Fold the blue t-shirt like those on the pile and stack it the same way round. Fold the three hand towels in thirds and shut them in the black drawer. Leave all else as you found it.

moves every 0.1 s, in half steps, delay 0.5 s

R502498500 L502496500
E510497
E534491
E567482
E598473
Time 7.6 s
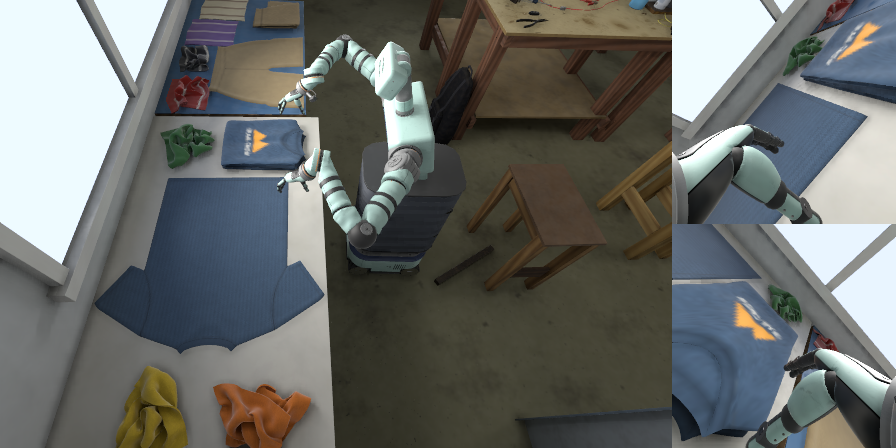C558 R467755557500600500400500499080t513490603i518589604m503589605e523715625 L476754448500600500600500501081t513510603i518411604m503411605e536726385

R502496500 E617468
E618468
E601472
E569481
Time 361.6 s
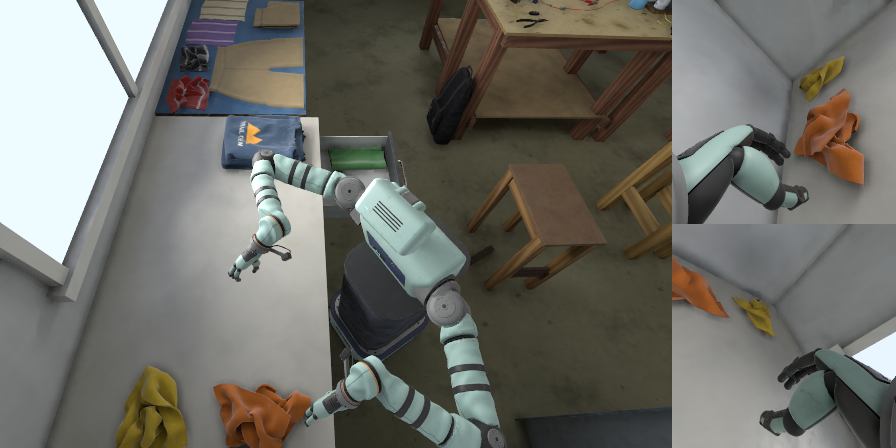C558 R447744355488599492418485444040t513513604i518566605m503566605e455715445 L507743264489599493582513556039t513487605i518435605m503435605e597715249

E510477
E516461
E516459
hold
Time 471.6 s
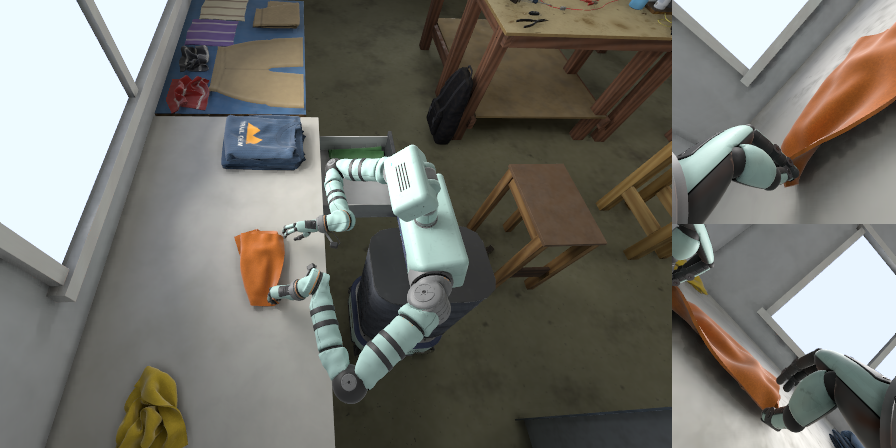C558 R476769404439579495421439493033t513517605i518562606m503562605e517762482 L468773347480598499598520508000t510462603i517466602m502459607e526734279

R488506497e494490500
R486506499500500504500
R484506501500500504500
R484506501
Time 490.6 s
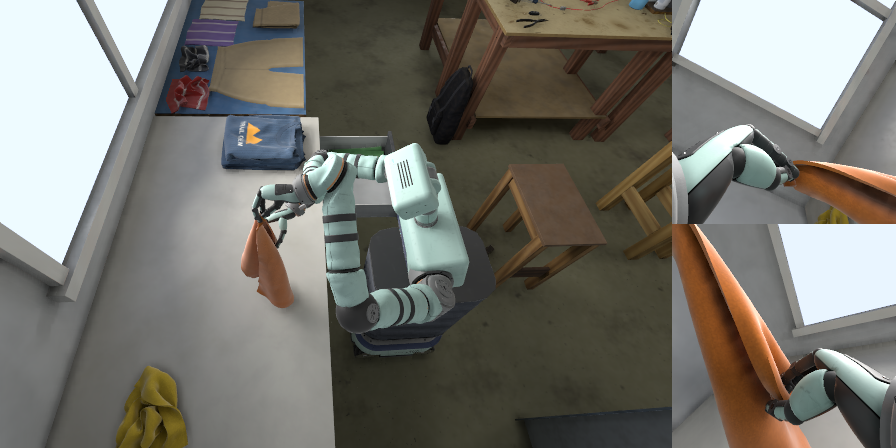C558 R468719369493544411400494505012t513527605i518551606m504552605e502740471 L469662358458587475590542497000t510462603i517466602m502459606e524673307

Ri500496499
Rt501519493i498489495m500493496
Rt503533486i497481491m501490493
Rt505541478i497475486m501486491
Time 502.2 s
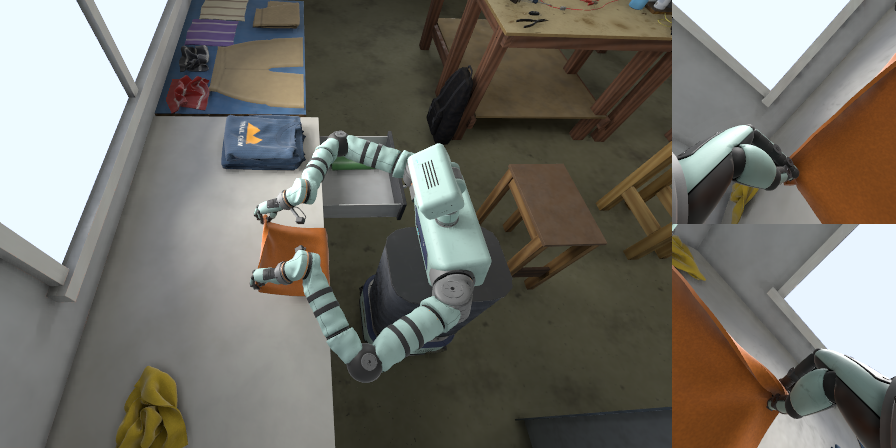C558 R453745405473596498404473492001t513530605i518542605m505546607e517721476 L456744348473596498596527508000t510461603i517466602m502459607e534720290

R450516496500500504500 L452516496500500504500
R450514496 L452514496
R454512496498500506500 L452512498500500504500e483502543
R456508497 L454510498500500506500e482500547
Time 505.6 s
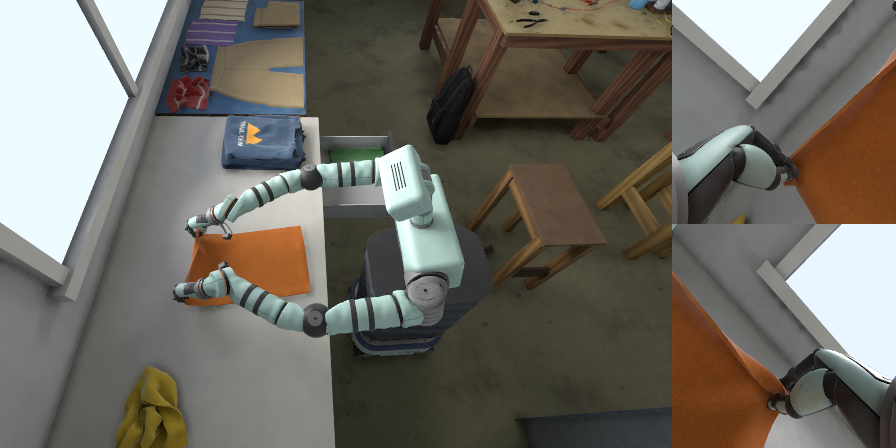C558 R393762400467594498406467492001t513530605i518542606m505546607e496727443 L397762343467594498594533508000t510461603i517466602m502459607e505727318

hold
hold
hold
hold
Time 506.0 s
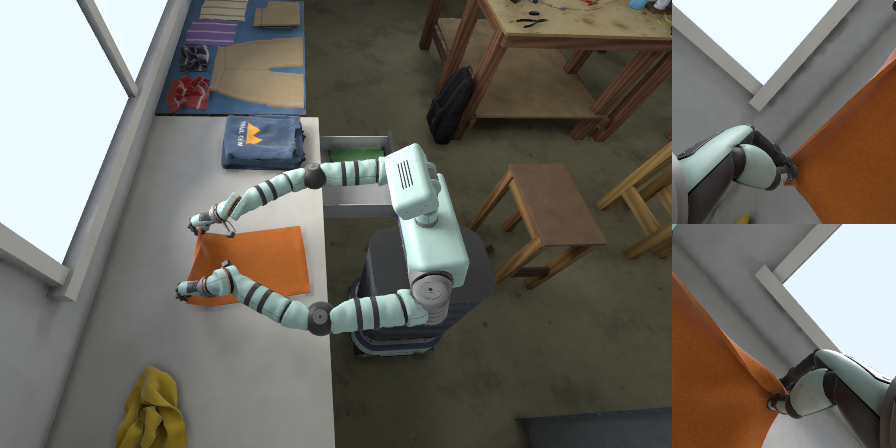C558 R395761400467594497406466492001t513530605i518542606m505546607e496727443 L399761343466594498594534508000t510461603i517466602m502459607e505728318

E500501
E500511
E500529
E500542
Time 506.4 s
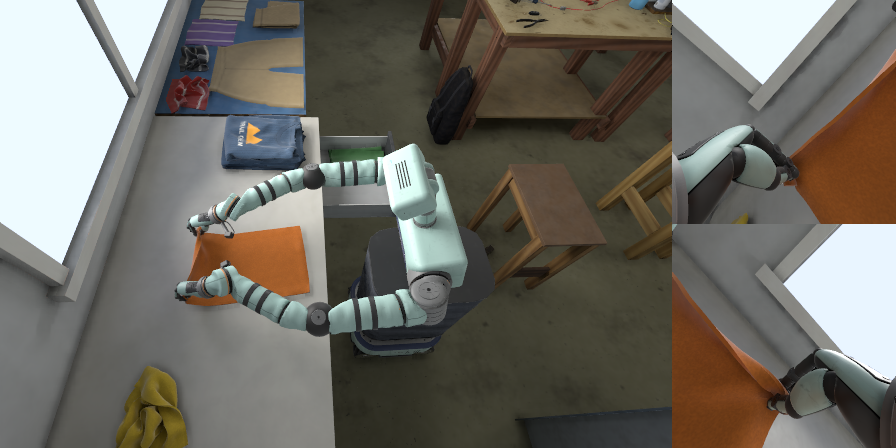C558 R395761400466594497406466492001t513530605i518542606m505546607e496727443 L399760343466594498594534508000t510461603i517466602m502459607e505727318

E500538
hold
hold
hold
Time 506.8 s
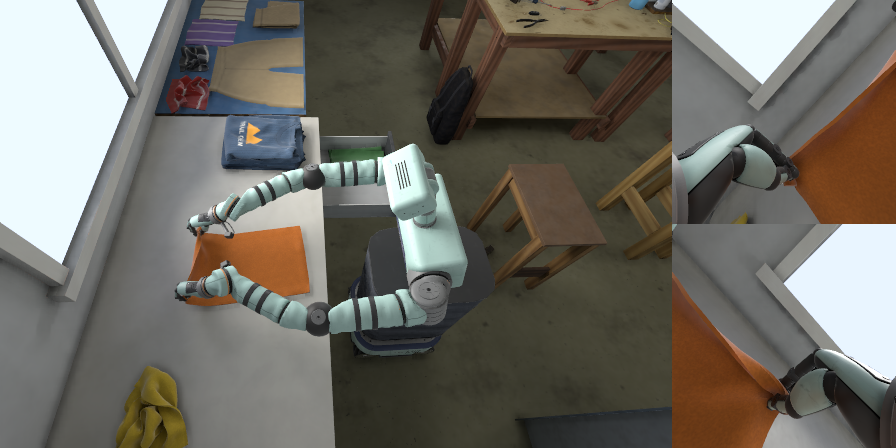C558 R395761400467594497406466492001t513530605i518542606m505546607e496727442 L399761343466594498594534508000t510461603i517466602m502459607e505727318

hold
hold
hold
R508494503 L508494501
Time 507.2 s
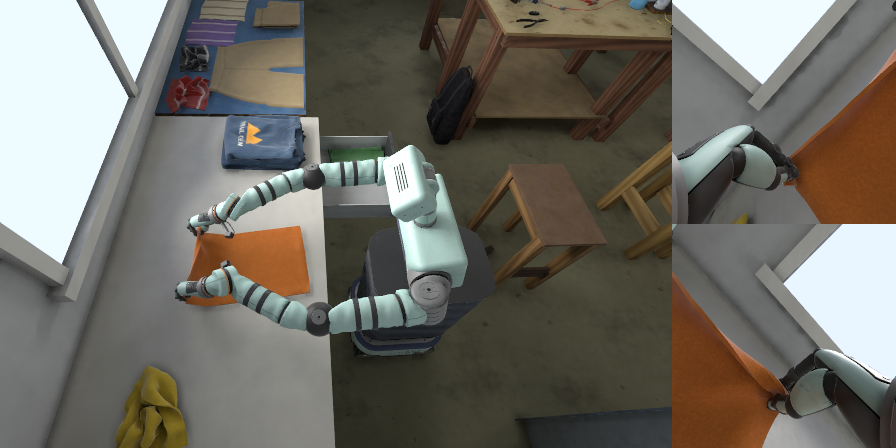C558 R395761400466594497406466492001t513530605i518542606m505546607e496727442 L399761343466594498594534508000t510461603i517466602m502459607e505727318

R512488503500498500500 L518484503500498500500
R518484503500496498500 L528472504500496500500
R522482506500496498500 L534468505500496500500
R526482506500496498500 L536470505500496500500
R530484506500496496500 L540474505500496500500
R532486506500496496500 L542478505500496500500
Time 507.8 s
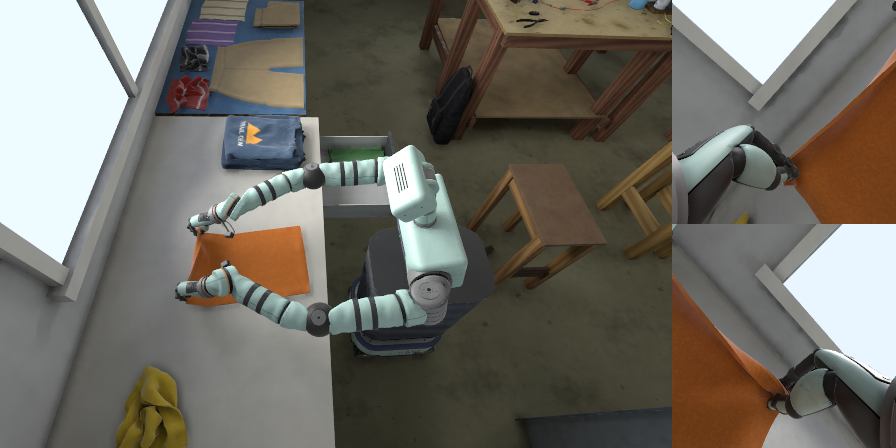C558 R395761400466594497406466492001t513530605i518542606m505546607e496727443 L400760343466594498594534508000t510461603i517466602m502459607e505727318

R536488507500494496500 L546482505500496500500
R537490509 L550484508500496502500
R539492511500496496500 L553488510500496502500
R541492509500496496500 L555490512500496502500e510500477
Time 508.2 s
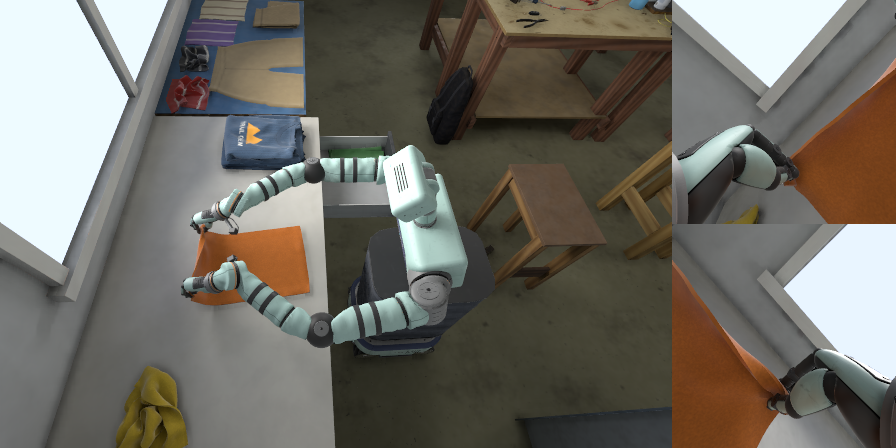C558 R400758401468595497406468489001t513530605i518542606m505546607e496727449 L406754344466594496593535511000t510461603i517466602m502459607e507726310

R545496509500496494500 L555496512500496502500
R545498509 L553500510500498502500
R547504510500498496500 L552508508498498502500
R547510510500498496500e510502531 L552514508
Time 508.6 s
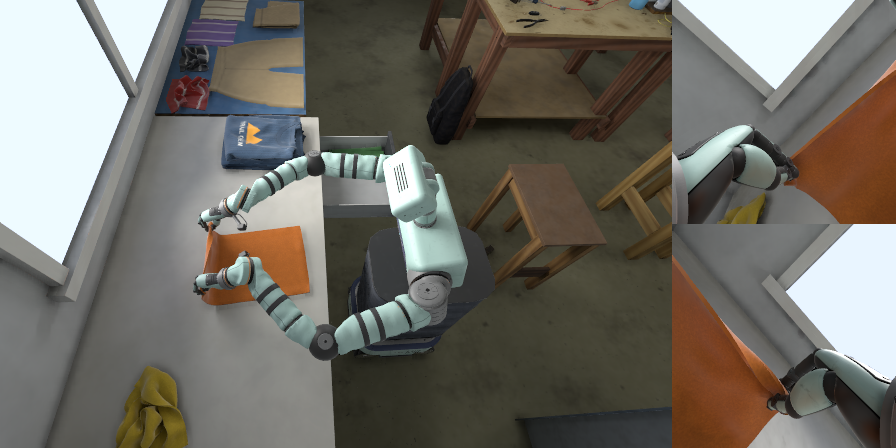C558 R407756403470595496406470486001t513530605i518542606m505546607e497727458 L416751346464593495592536514000t510461603i517466602m502459607e509727303

R545516509500498496500 L549522510500498502500
R543518509500498496500 L549524510500498502500
R541520509500498496500 L548526508500498502500
R538520507500498496500 L546526507e507518492
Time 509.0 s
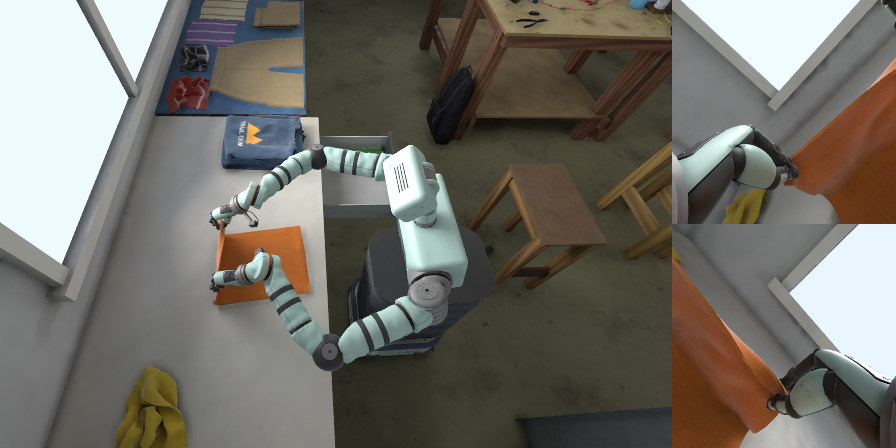C558 R416756405473596496405472484001t513530605i518542606m505545607e498728466 L427750348462592494591539516000t510461603i517466602m502459607e512727296

R534520505 L541530509498500502500e506518494
R532522504 L539532509498500502500e506520496
R528522504 L538532507500500502500
R526526506 L534532507500500502500i497517489
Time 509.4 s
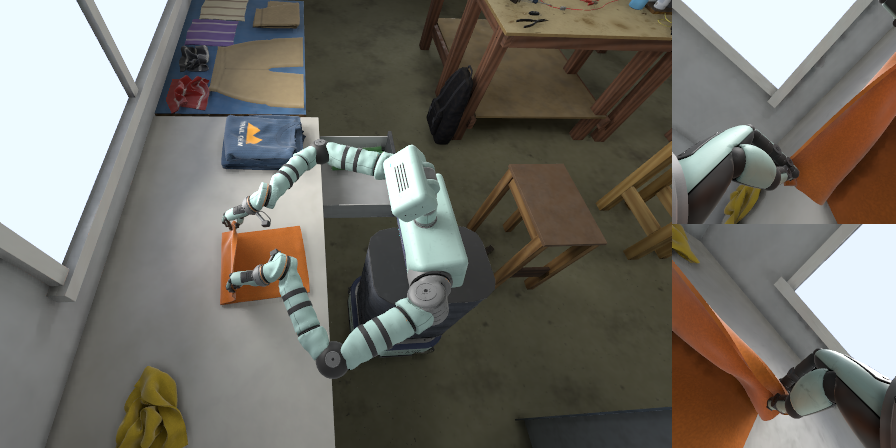C558 R427761407475597496405475482001t513530605i518542606m505545607e502730475 L439757350460591493590541517000t510461603i517466602m502459607e515733292

R524526506 L528532506500500504500
R522524504 L524532506498500504500
R520522503 L520534505498500504500
R518520503 L516530503500500504500
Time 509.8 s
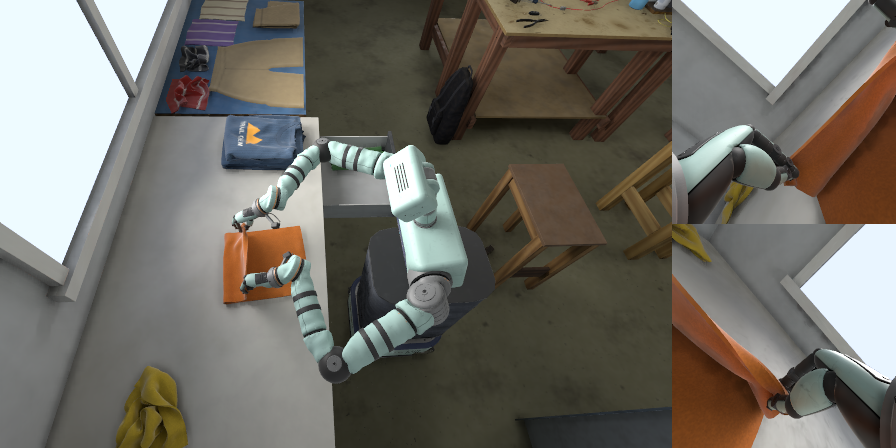C558 R434766408476597496405476482001t513530605i518542606m505545607e504732479 L447764352458590493589543517000t510461603i517466602m502459607e517737290

R512510501 L510516503
R504502500 L504504500500500502500
L502498500
hold
